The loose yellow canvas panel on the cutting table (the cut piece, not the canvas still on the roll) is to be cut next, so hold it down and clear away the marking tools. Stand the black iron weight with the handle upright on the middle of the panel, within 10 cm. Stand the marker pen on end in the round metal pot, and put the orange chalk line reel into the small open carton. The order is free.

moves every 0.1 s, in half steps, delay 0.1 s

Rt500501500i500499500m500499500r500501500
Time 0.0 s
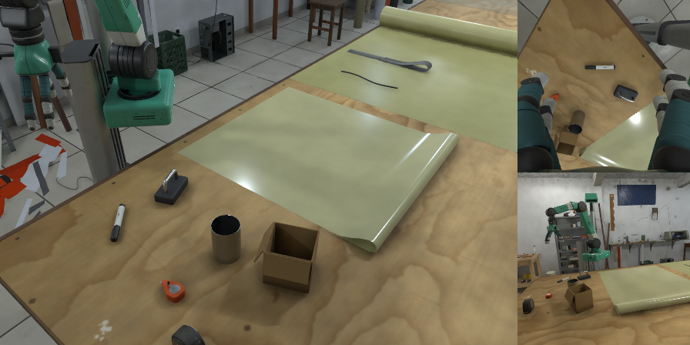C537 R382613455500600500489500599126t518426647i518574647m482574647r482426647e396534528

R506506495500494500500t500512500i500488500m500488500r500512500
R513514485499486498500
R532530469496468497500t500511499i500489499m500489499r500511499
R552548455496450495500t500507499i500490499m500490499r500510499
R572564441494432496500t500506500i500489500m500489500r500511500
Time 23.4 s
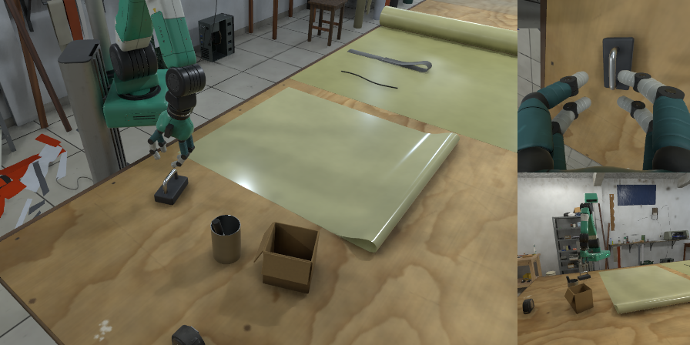C537 R436668487471595509591531472034t518475646i518525647m482525647r482475647e431545515

R493554499
R494568496
R493570499
R493560503
R494548505
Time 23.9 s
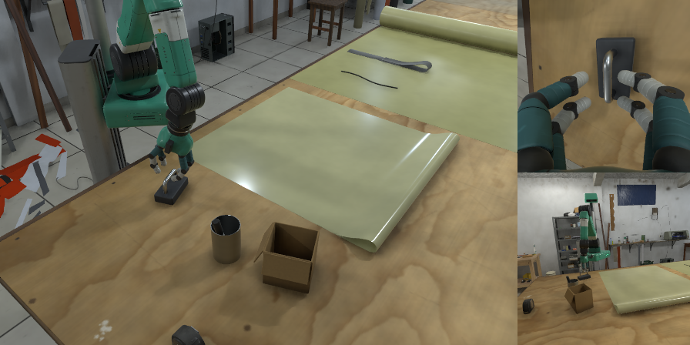C537 R434682487471595509591531472034t518475646i518525647m482525647r482475647e436553506

R494536505
R495526503
R496518500
R497510499
hold
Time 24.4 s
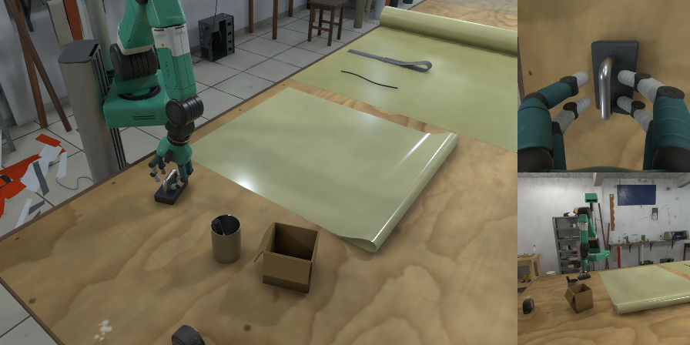C537 R433688487471595509591531472034t518475646i518525647m482525647r482475647e438557502

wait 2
Rt500504500i500495500m500495500r500505500
hold
Rt500504500i500495500m500495500r500505500
Rt500504500i500495500m500495500r500505500
Rt500504500i500495500m500495500r500505500
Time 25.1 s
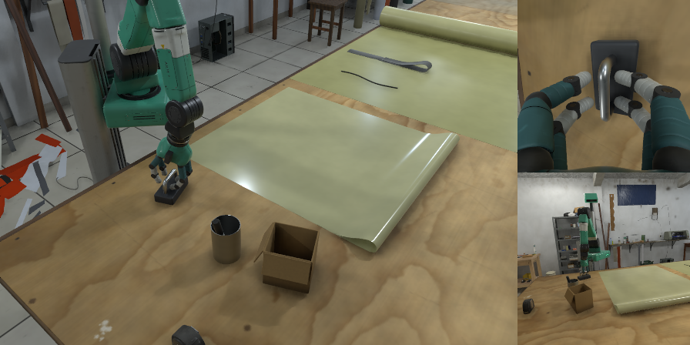C537 R433688487471595509591531472025t518479646i518520647m482520647r482480647e438557502

Rt500504500i500495500m500495500r500505500
Rt500504500i500495500m500495500r500505500
Rt500504500i500495500m500495500r500505500
Rt500504500i500495500m500495500r500505500
Rt500504500i500495500m500495500r500505500
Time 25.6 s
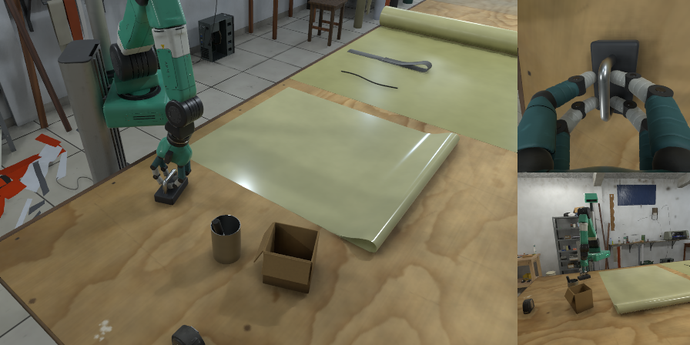C537 R433688487471595509591531472012t518485646i518513647m482513647r482487647e438557502

Rt500504501i500495500m500495500r500505500
Rt500504501i500495500m500495500r500506500
Rt500505500i500495500m500495500r500506500
Rt500506500i500496500m500496500
R500496500t500504499i500495498m500494498r500506498
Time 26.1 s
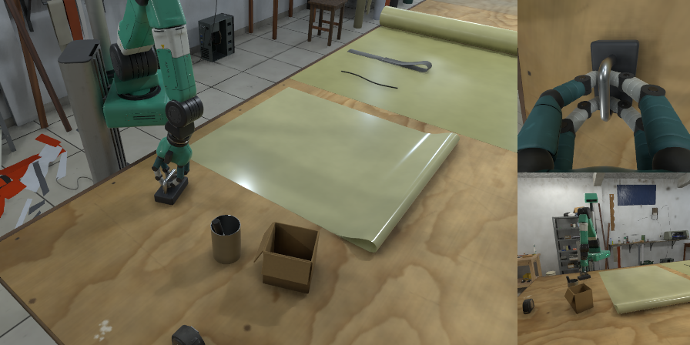C537 R433688487471595509591531472000t518492647i518506647m482507647r482493647e438557502

R500488500501500502500t500512494i500483491m500482491r500517491
R505476502501498502500t500519489i500472483m500472483r500528483
R514464506498492501500t500525485i500465476m500464476r500535476
R535450517500482500500t500522487i500464476
R559448527500466500500
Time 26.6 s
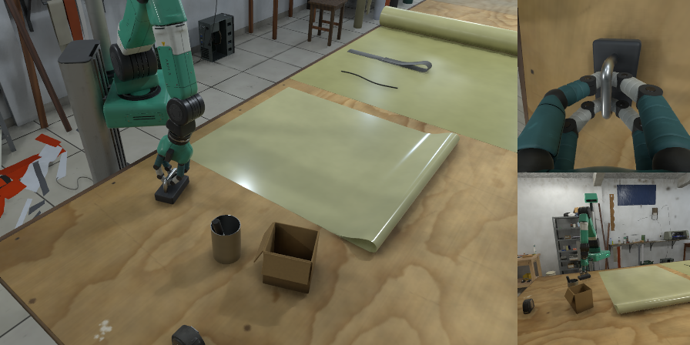C537 R435685488470595508591531475000t518499644i518505646m482505647r482498645e439553506

R590450539500452500500i500466476
R615466549500438500500
R625480558502432499500
R628494563502428499500t500518488m500464475
R624498560502428499500i500465476
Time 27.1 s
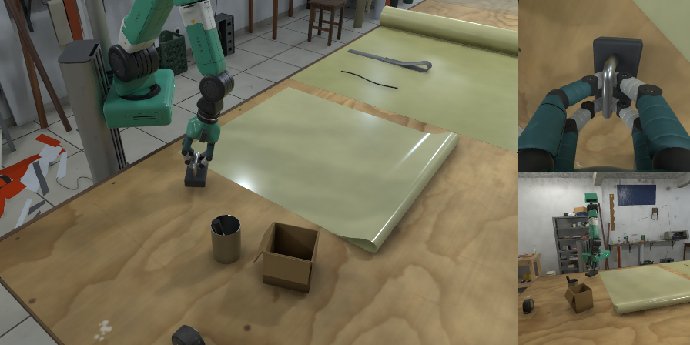C537 R457678498468595494593532516000t518500644i518505647m482507648r482498645e452551523

R624496560501428497500
R623492558501428497500
R624492560502428499500
R622492559502428499500
R623492558502428499500
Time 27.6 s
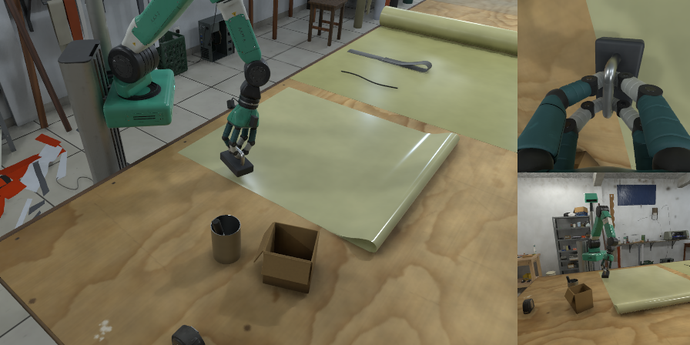C537 R487679511476595478569532565000t518499644i518507648m482507648r482498645e465555539

R623492558501428497500
R623494558501428497500i500462473
R622496561502428499500
R621494562502428499500
R620492560502428499500
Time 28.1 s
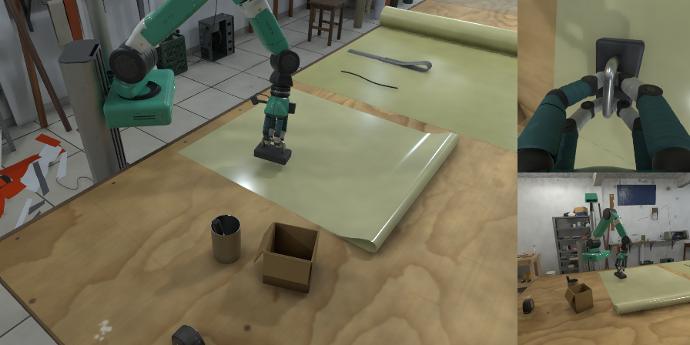C537 R516679525492595470521531593000t518499644i518508648m482507648r482498645e474562551

R619492558501426497500
R620492556501428497500
R620492556502428499500
R614496552502432499500
R598504548502440499500
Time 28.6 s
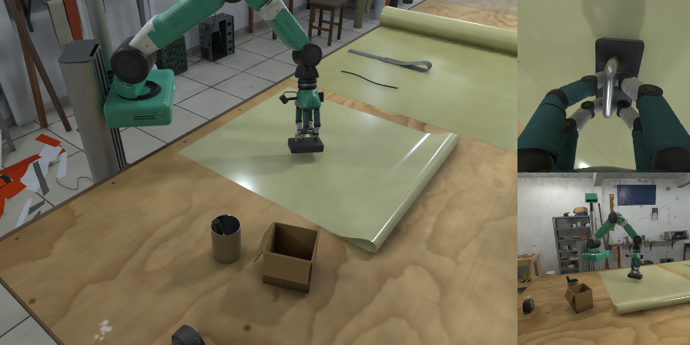C537 R545680538509595471466531589000t518499644i518508648m482507648r482498645e482572558

R571516537501456497500
R545526525501472497500
R521532512501484497500
R507528505
R499516503
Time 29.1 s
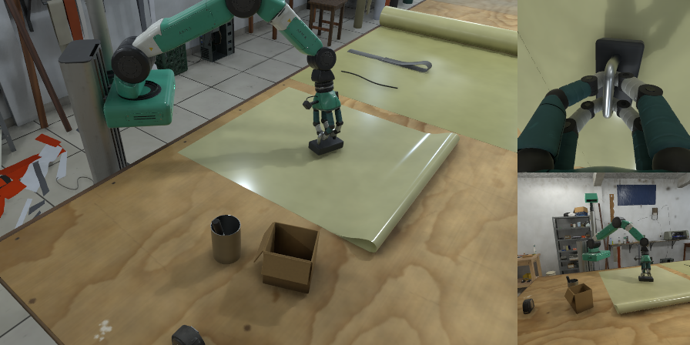C537 R559687545518595475443531576000t519499644i518508648m482507648r482498645e488581560

R495510503
R496510502
hold
R497512499
hold
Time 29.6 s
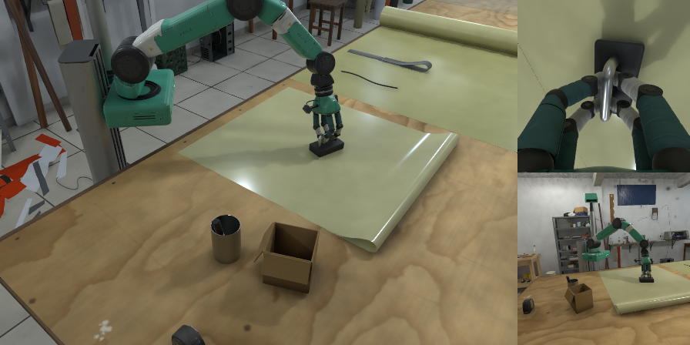C537 R559689545519595475443531576000t519499644i518508648m482507648r482498645e488582560

hold
Rt500518489i500462474
Rr500531478
hold
Rt500514491i500468478m500469479r500526482
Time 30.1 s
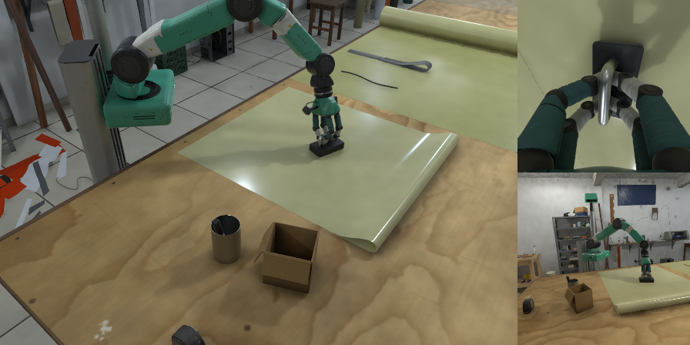C537 R558690545518595475443531576000t519500644i518508648m482507648r482498645e488582560

Rt500498498i500488490m500488491r500506494
Rt500483502i500510497m500511498r500484500
Rt500477503i500518499m500518500r500478502
hold
Rm500512501
Ri500507501m500508501
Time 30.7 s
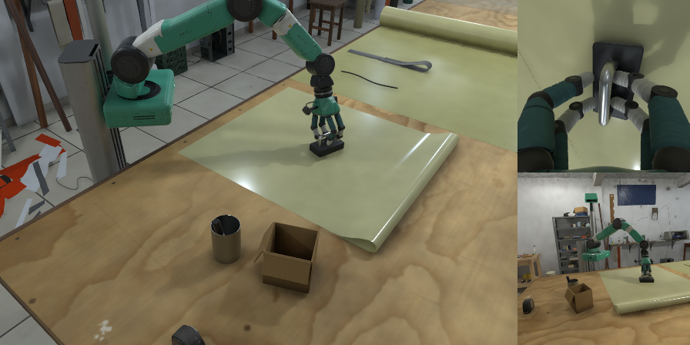C537 R558689545519595475443531576028t519477646i518520646m482519646r482478647e488582560

Ri500506501m500507501r500498500
Ri500504501m500505501
Ri500505501m500506501
hold
Ri500505501m500506501
Ri500506501m500506501
R500502500i500506502m500507502
R499494503
R496480506i500506502
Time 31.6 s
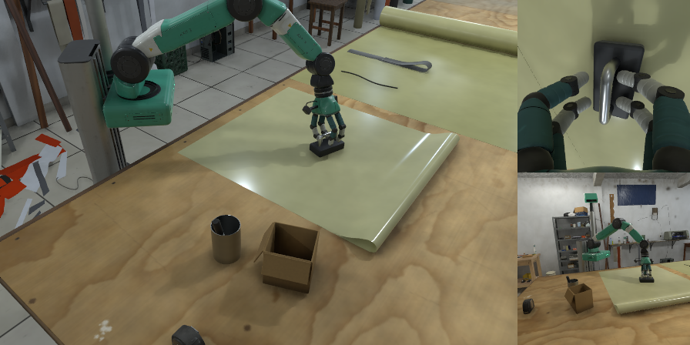C537 R559689545518595475443531576033t519475646i518524646m482524646r482475647e488582560

R493454508
R486430509i500499500m500499500
R475412508i500497499m500496499
R461406506i500496499
R451408504
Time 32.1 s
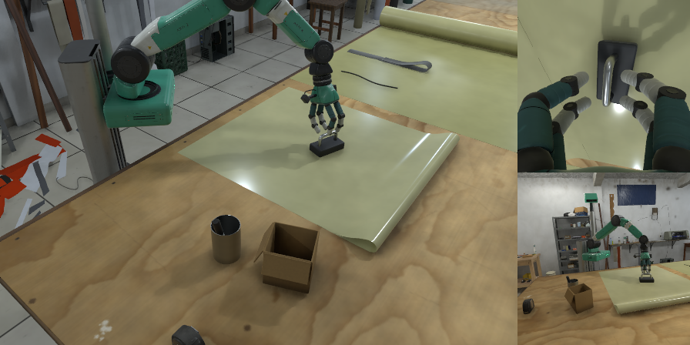C537 R555676546519595475443531576036t519475646i518527647m482527647r482475647e481570561

R448418503
R459440502
R472460502
R487482502
hold
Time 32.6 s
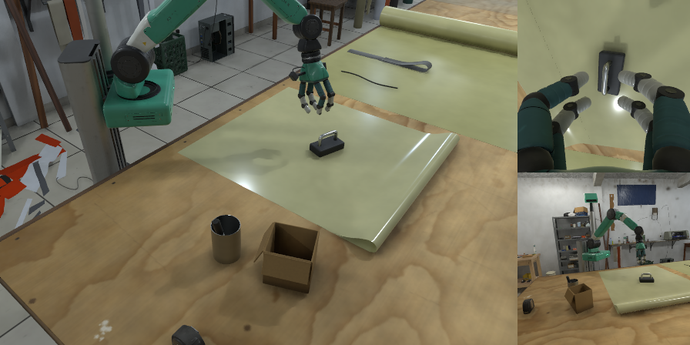C537 R546660547519595475443531576034t519475646i518525647m482526647r482475647e471558561

hold
hold
hold
hold
hold
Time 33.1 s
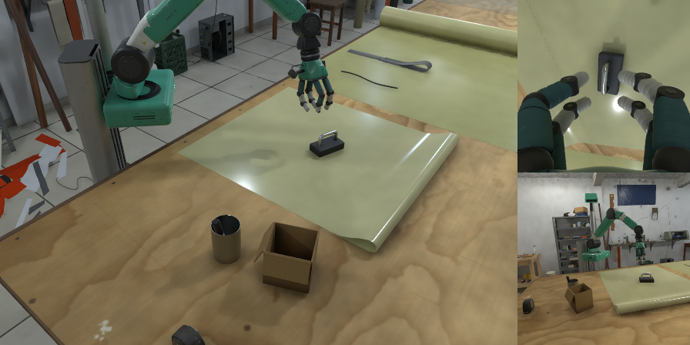C537 R546660547518595475443531576034t519475646i518525647m482526647r482475647e471558561

hold
hold
hold
hold
hold
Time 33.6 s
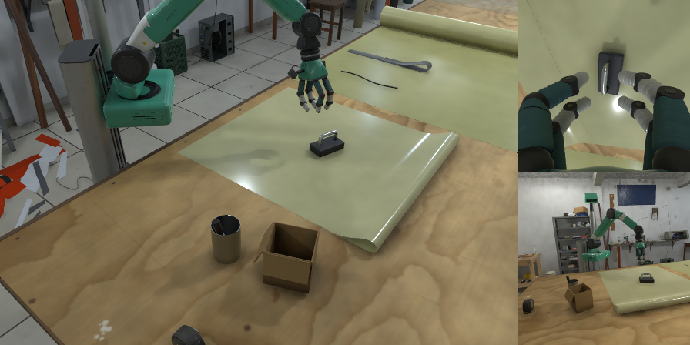C537 R546660547518595475443531576034t519475646i518525647m482526647r482475647e471558561

done
